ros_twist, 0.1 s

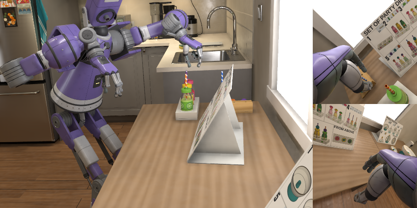R 405 -289 227, -1 0 -100, 97 -24 -1, 67, tips 15 6 125, 24 88 126, 7 88 125, -10 40 66. L 498 173 252, 3 1 -100, -99 -16 -3, 16, tips 15 -25 124, 15 -69 126, 7 -44 74, -10 -40 66. Base. Camera 1312 -1229 548, -57 77 -28, 81 58 -6

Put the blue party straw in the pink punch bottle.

right_twist: {linear: {x: 0.000, y: 0.000, z: 0.000}, angular: {x: 0.00, y: 0.00, z: 0.00}}
right_gripper: {position: 0.067}
right_thumb: {thumb_x: 0.000, thumb_y: 0.000, thumb_z: 0.000}
right_index: {index_x: 0.000, index_y: 0.000, index_z: 0.000}
right_middle: {middle_x: 0.000, middle_y: 0.000, middle_z: 0.000}
right_ring: {ring_x: 0.000, ring_y: 0.000, ring_z: 0.000}
left_twist: {linear: {x: 0.074, y: 0.087, z: -0.005}, angular: {x: 0.00, y: 0.00, z: 0.00}}
left_gripper: {position: 0.016}
left_thumb: {thumb_x: 0.000, thumb_y: 0.000, thumb_z: 0.000}
left_index: {index_x: 0.000, index_y: 0.000, index_z: 0.000}
left_middle: {middle_x: 0.000, middle_y: 0.000, middle_z: 0.000}
left_ring: {ring_x: 0.000, ring_y: 0.000, ring_z: 0.000}
cmd_vel: {linear: {x: 0.000, y: 0.000}, angular: {z: 0.00}}
